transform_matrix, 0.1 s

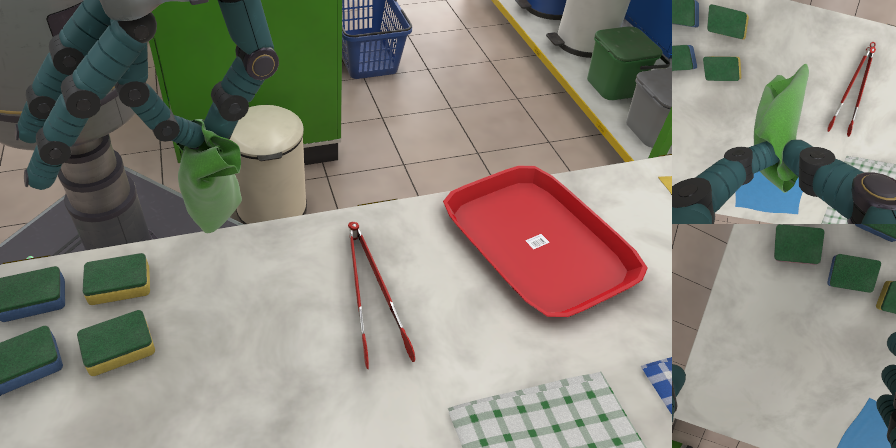R 522 -663 276, 0 0 -100, 34 94 0, 202, tips 0 -119 232, 37 116 235, 0 116 235, -37 116 235. L 705 -279 393, 0 -1 -100, 54 84 -1, 0, tips 0 13 232, 37 -164 206, 0 -15 235, -37 -164 206. Camera 1102 -657 797, -37 58 -72, 85 53 0
right matrix: -0.941 0.339 0.001 0.522 0.339 0.941 0.001 -0.663 -0.001 0.002 -1.000 0.276; gripper: 0.202; thumb: 0.000 -0.119 0.232; index: 0.037 0.116 0.235; middle: 0.000 0.116 0.235; ring: -0.037 0.116 0.235
left matrix: -0.840 0.542 0.003 0.705 0.542 0.840 -0.009 -0.279 -0.007 -0.006 -1.000 0.393; gripper: 0.000; thumb: 0.000 0.013 0.232; index: 0.037 -0.164 0.206; middle: 0.000 -0.015 0.235; ring: -0.037 -0.164 0.206

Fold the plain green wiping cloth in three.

right matrix: -0.941 0.339 0.001 0.522 0.339 0.941 0.002 -0.663 0.000 0.002 -1.000 0.276
left matrix: -0.842 0.539 0.003 0.702 0.539 0.842 0.003 -0.276 -0.001 0.005 -1.000 0.375; thumb: 0.000 -0.013 0.219; middle: 0.000 0.025 0.214
